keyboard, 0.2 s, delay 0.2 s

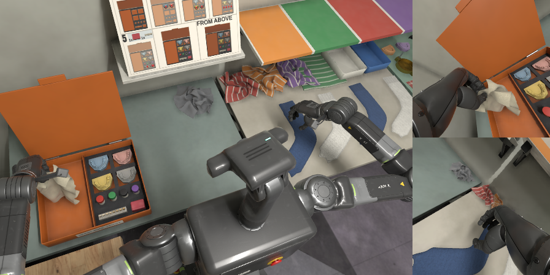R 426 939 643, -1 100 0, -57 -1 82, 35, tips 15 22 124, 21 72 125, 4 72 125, -13 72 122, -28 74 109. L -446 884 367, -4 100 9, 41 10 -91, 0, tips 18 -42 122, 22 -57 126, 4 -53 124, -13 -50 121, -27 -51 109. Base. Camera 1901, 6 86 51, 100 -7 0

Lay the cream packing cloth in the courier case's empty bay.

L> a3 f10 w9 j1
